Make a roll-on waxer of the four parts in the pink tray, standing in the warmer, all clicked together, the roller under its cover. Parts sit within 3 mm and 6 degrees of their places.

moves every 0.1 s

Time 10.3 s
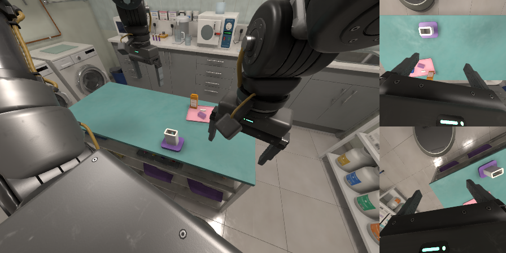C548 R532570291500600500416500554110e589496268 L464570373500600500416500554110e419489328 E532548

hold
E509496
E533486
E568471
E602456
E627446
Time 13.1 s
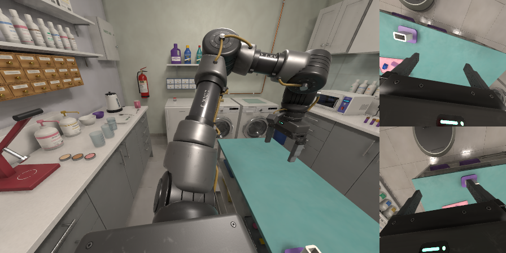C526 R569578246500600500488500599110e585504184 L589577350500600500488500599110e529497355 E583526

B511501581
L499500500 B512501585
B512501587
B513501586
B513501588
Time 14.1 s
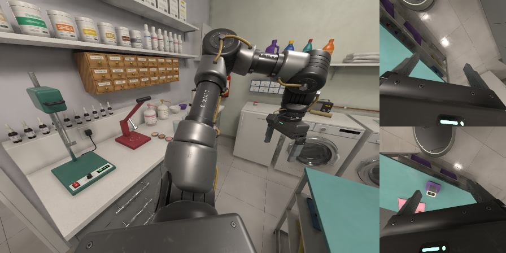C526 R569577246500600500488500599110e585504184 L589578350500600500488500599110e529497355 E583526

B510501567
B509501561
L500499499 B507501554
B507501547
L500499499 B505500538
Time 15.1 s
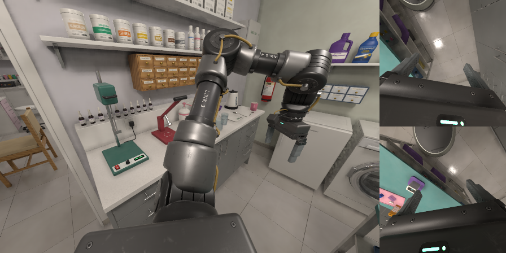C526 R569578246500600500488500599110e587504187 L589578350500600500488500599110e526497356 E583526

hold
hold
hold
R500502500 L500502500
R500508500e500508500 L500508500e500508500
R500516500e500516500 L500516500e500517500
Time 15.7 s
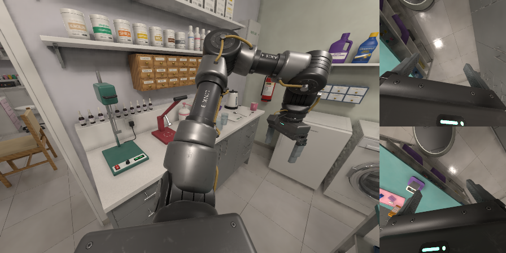C526 R569578246500600500488500599110e587504187 L590578350500600500488500599110e527498357 E583526

R500524500e500524500 L500524500e500524501
R500528500e502527501 L500528500e501526502
R500528500e502527501 L500528500e501525502
R500525500e501524500 L500525500e500523501
R500522499e500522500 L500522499e500522500
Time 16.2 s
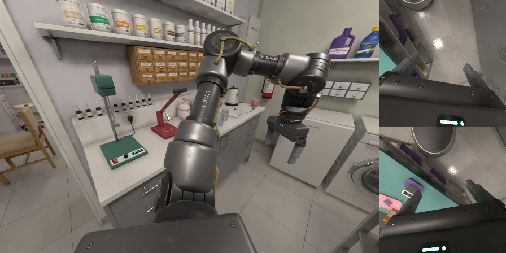C526 R569579246500600500488500599110e588506187 L589579350500600500488500599110e527499357 E583526

R499521499e500522500 L499521499e500522500
R500520499e499521499 L500520500e500521499
R500516500e497519499 L500516500e499520497
R500508500e497511499 L500508500e499512497
Re498503499
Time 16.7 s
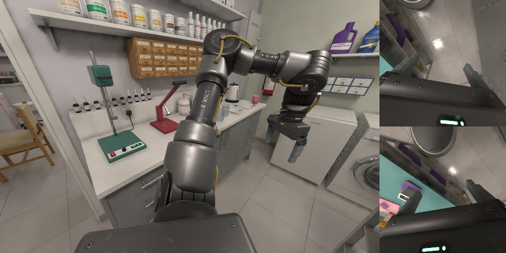C526 R569577246500600500488500599110e587504187 L589578350500600500488500599110e526497356 E583526

hold
hold
hold
hold
E497499
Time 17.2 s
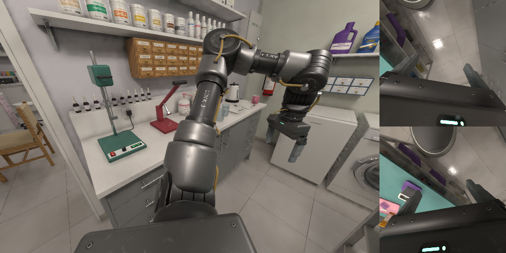C526 R569577246500600500488500599110e587504186 L589578350500600500488500599110e526497356 E583526

E484499
E464498
E438498
E412497
E387496
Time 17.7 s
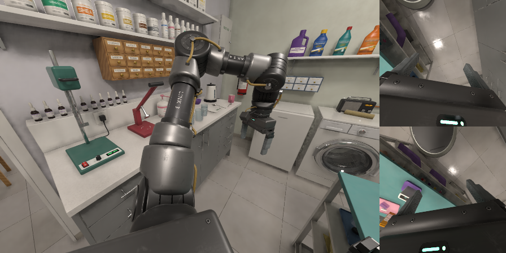C525 R565578256500600500473500596110e593504200 L570578362500600500473500596110e506497358 E574525

E365495
E346494
E330493
E319493
E313493
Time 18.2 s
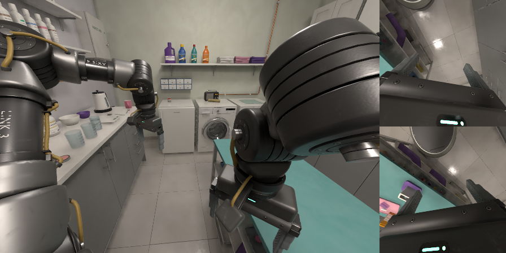C524 R525578292500600500410500545110e585505274 L450578366500600500411500545110e410498317 E526524

E311493
E313493
E321493
E331493
E347494
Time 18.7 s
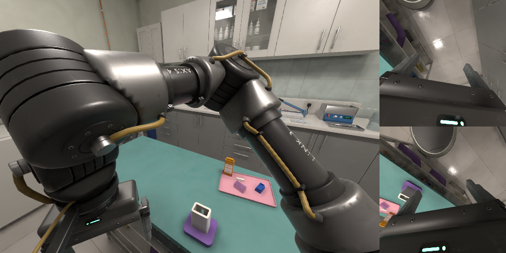C522 R465579282500600500412500453110e514505321 L361579264500600500412500453110e378499203 E472522

E365495
E389496
E415496
E442497
hold
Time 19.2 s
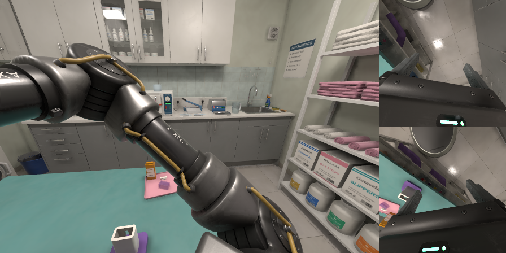C520 R443580254500600500449500414110e464506312 L364580183500600500449500414110e410499140 E440520

hold
hold
hold
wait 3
R500501502500501500500
R500501504500503500500e504496503
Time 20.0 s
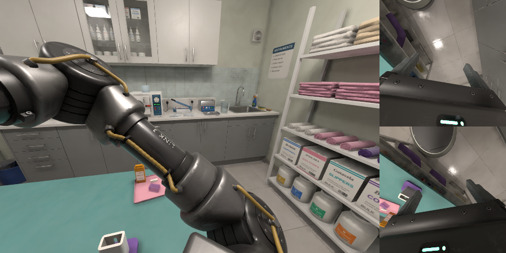C520 R441580249500600500456500410110e458506309 L368580172500600500456500410110e417500133 E436520

R501503507500505500500e507495506
R501503510500508500500e508494508
R502505514500511500500e508496512
R501506518500514500500e510494515
R501508520500516500500e512493516
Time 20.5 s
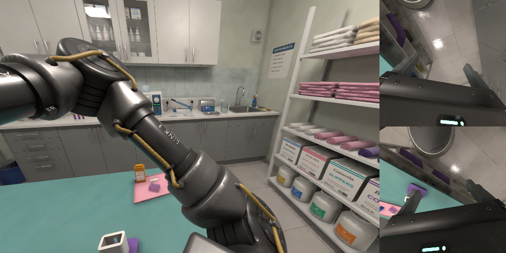C520 R441582254500600500443500418110e462503313 L368580172500600500456500410110e417499133 E436520

R502507521500517500500e513494516
R502507521500516500500e509499517
R502508521500516500500e505504519
R501508521500517500500
R501508521500517500500
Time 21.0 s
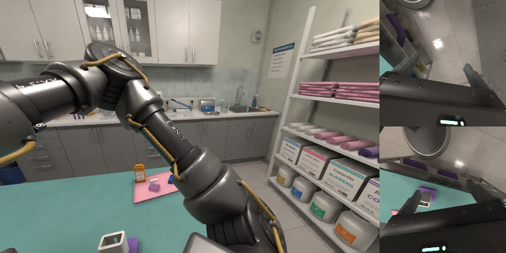C520 R442585264500600500424500435110e466503322 L368580172500600500456500410110e417499133 E436520

R501508521500517500500
R502508522500517500500
R502507522500517500500
R502508521500517500500
R502508521500517500500
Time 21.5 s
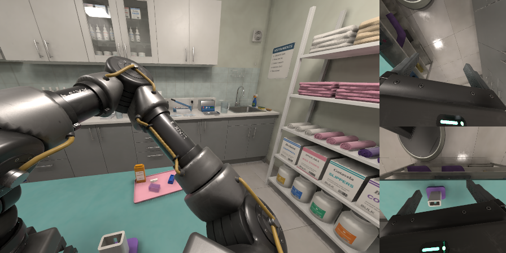C520 R443590275500600500407500464110e468507332 L368580172500600500456500410110e417499133 E436520

R502508521500516500500e510500514
R501507521500516500500e514495512
R501507521500517500500e513497512
R501508521500517500500
R501508521500517500500
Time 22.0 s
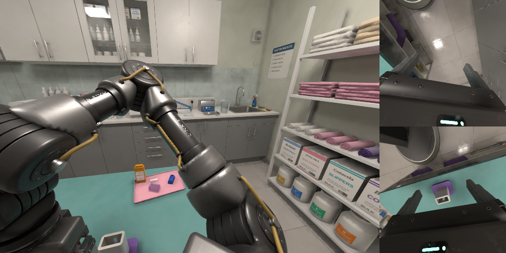C520 R443594286500600500400500492110e473508339 L368580172500600500456500410110e417500133 E436520

R501508520500516500500
R501507519500515500500
R502506516501513500500
R502504512501510500500
R501503508500507500500 L500500500
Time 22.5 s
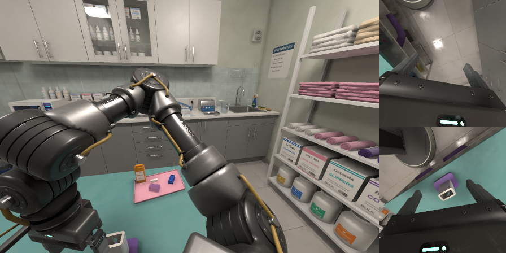C520 R444597294500600500401500516110e476511346 L368580172500600500456500410110e417500133 E436520

R500502505500504500500
R500501503500502500500
hold
hold
hold
R500500500500501500500
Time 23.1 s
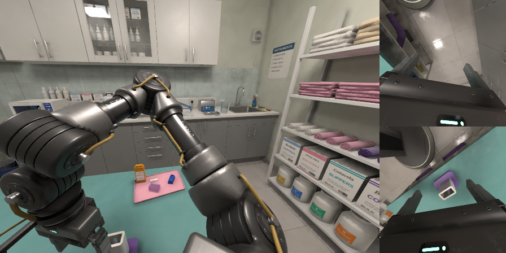C520 R444598296500600500402500520110e476512347 L368580172500600500456500410110e417500133 E436520

R500501501500503500500
R500501503500505500500
R500502505500508500500
R501502506500511500500
R501503507500514500500
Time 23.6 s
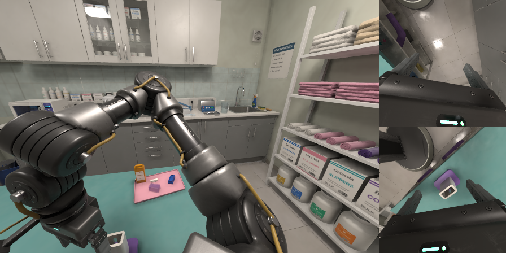C520 R444598297500600500405500530110e477513348 L368580172500600500456500410110e417500133 E436520

R502503508500515500500
R502504508500516500500
R502503508500516500500
R501503508500516500500e505501504
R501503508500516500500
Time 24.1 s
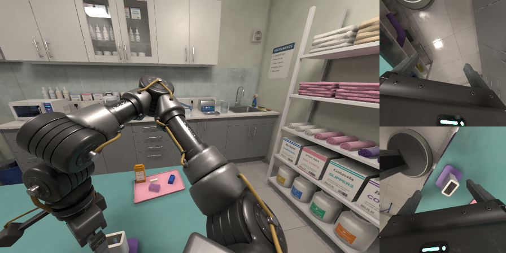C520 R445600301500600500416500555110e479515351 L368580172500600500456500410110e417499133 E436520

R501504508500516500500
R502504508500516500500
R501504508501516500500
R501503508501516500500
R501503507500516500500
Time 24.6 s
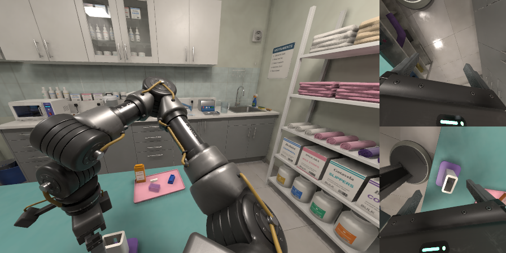C520 R445602305500600500435500576110e480516353 L368580172500600500456500410110e417499133 E436520

R502503508500516500500e507497503
R502504508500516500500e508492500
R502503509500516500500e508493501
R501503508500516500500
R501503508500515500500
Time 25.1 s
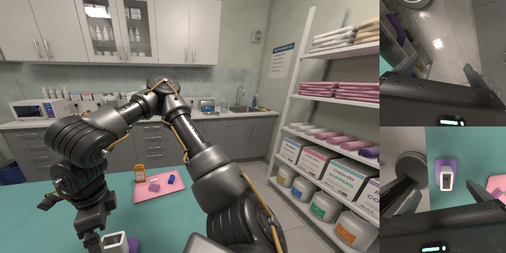C520 R446603309500600500456500590110e483515355 L368580172500600500456500410110e417500133 E436520

R501503507500515500500
R501503507500513500500
R501502505500510500500
R501501504500507500500
R500501502500504500500
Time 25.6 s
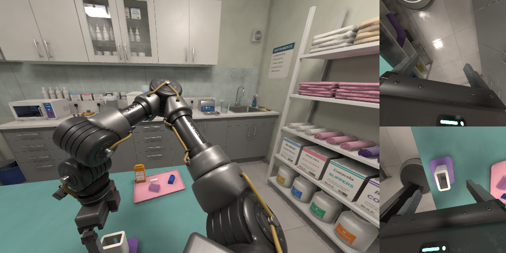C520 R446605312500600500477500597110e485517357 L368580172500600500456500410110e417500133 E436520

hold
R500500500
hold
hold
R500500504
R500500509500500501494
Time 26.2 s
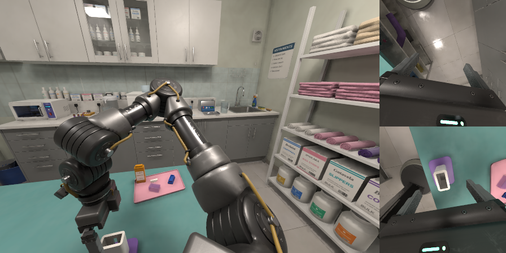C520 R446605312500600500478500598110e485517358 L368580172500600500456500410110e417500133 E436520

R499500518
R498500526500501500489
R496500534e516504512
R496500538500500500494e519500510
R496500540e519500509
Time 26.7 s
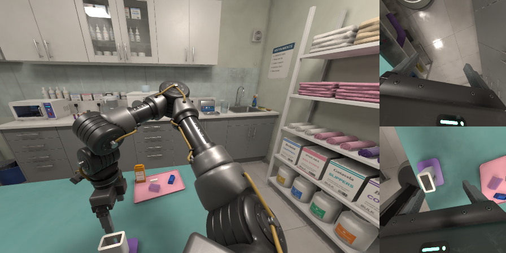C520 R445605324500600499479501598093e492519363 L368580172500600500456500410110e417500133 E436520

R497500540501500500494
R496500541
R496500541501500500494
R496500541
R496500540500500500495
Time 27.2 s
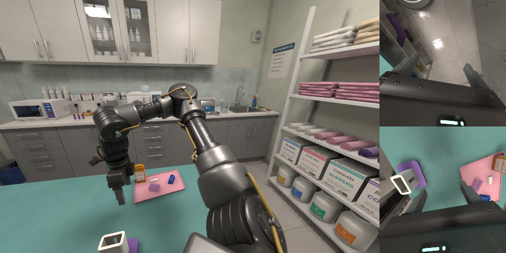C520 R443605346500600500479500598081e499521367 L368580172500600500456500410110e417500133 E436520

R496500540
R497500540
R496500539
R496500539e502501501
R496500536
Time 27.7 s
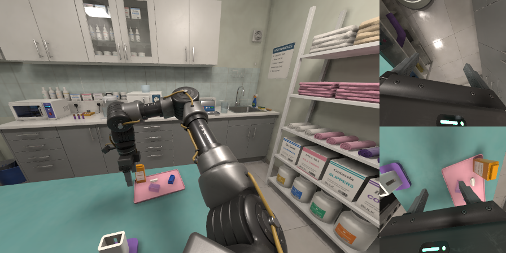C520 R441605366501600499479501598076e501524370 L368580172500600500456500410110e417500133 E436520

R496499531
R497499522
R498500514
R499500507
hold
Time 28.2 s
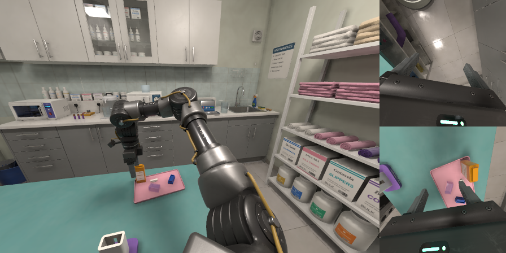C520 R440605376500600500479501598076e500525370 L368580172500600500456500410110e417499133 E436520

hold
hold
R498501508500500500493
R497503518500500500483
R495505528
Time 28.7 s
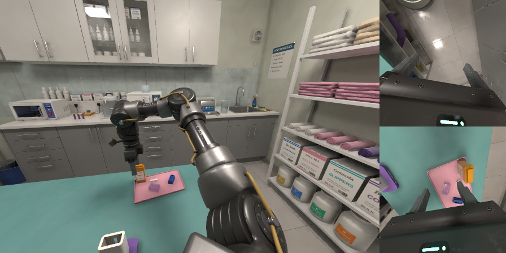C520 R439606381500600500479500598060e499525370 L368580173500600500456500410110e417500133 E436520

R494506533500500500482
R493506536
R493505536
R494504532
R495503524
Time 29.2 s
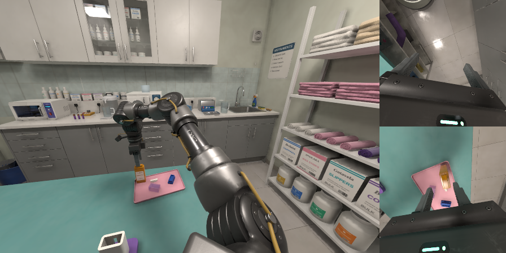C520 R436608397501600499479501598050e491529368 L368580172500600500456500410110e417499133 E436520

R497502514501500501500
hold
hold
hold
hold
hold
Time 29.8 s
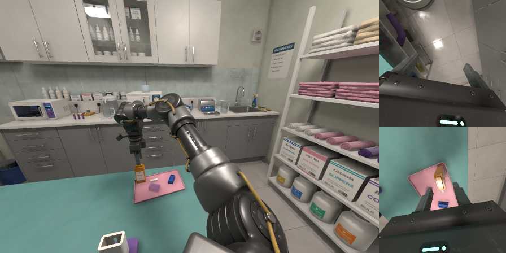C520 R436609400500600500479500598050e489530368 L368580172500600500456500410110e417499133 E436520

hold
R499504499500500500497
R499509497
R498514496500500500494
R498516496500500500489
R499517497
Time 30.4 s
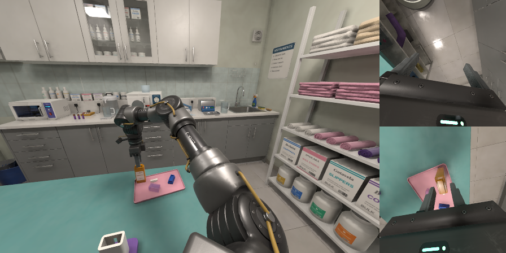C520 R435612399500600500479500598036e489532369 L368580172500600500456500410110e417500133 E436520

R499517498
R499515499
R500511500
R500506501
hold
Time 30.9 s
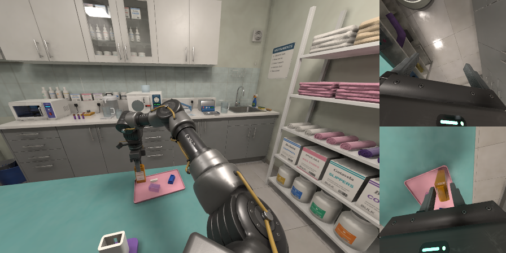C520 R435620398500600500479500598036e489536370 L368580172500600500456500410110e417499133 E436520

hold
hold
R500500500500500500464
hold
hold
hold
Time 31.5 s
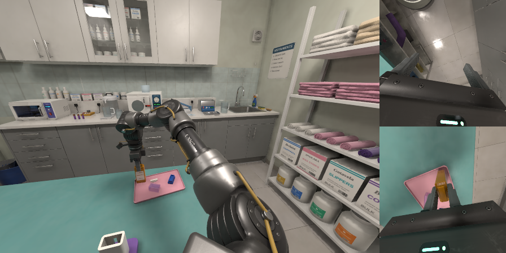C520 R435620398500600500479500598023e489536370 L368580172500600500456500410110e417500133 E436520

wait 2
R501497499
R501493499
R500486500
R500480499
R500475497
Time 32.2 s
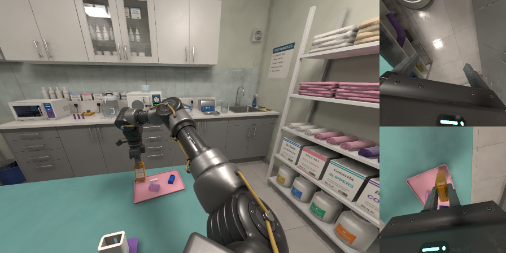C520 R435614398500600500479500598023e489534369 L368580172500600500456500410110e417499133 E436520

R501472491
R502470481
R504470470
R506474464e516478496
R506479461
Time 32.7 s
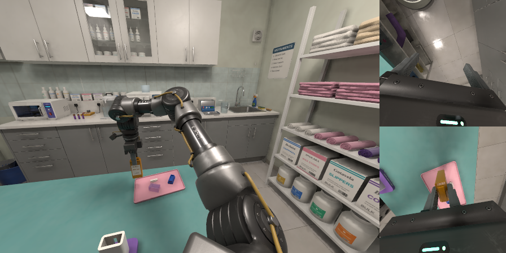C520 R436601386500600501479499598023e494524367 L368580172500600500456500410110e417499133 E436520

R506483461
R505485462e511482494
R506486462e509481492
R506487460
R506488458
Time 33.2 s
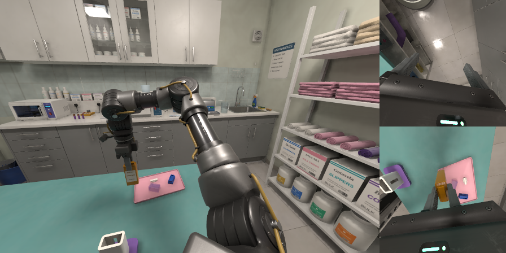C520 R439594368500600501479499598023e500516365 L368580172500600500456500410110e417499133 E436520

R506489459e505487493
R506491458e504483489
R507492457e502484489
R507494456
R506495457
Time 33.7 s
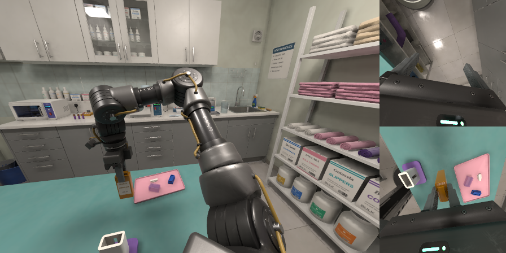C520 R442590348500600501479499598023e502510361 L368580173500600500456500410110e417499133 E436520

R506497458
R505499458
R505501458499499499500
R505502459
R505503460e489493489
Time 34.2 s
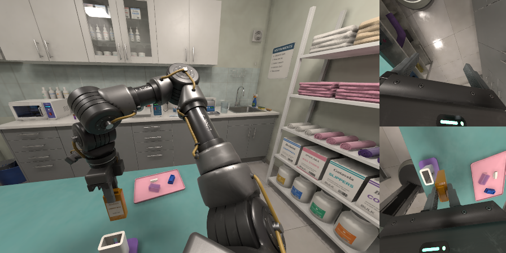C520 R445590325500600500478500598023e498507357 L368580172500600500456500410110e417500133 E436520

R505504464
R504504470
R503504476
R502503484
R502502490
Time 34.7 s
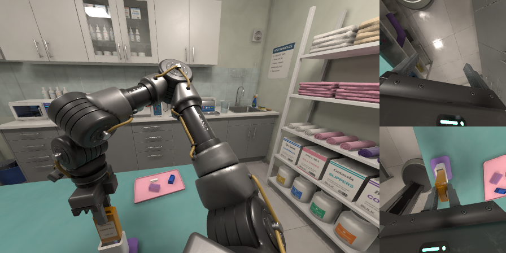C520 R447592313501600500478500598023e493505352 L368580172500600500456500410110e417499133 E436520

hold
hold
hold
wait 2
R499501500500500501500
R499502499
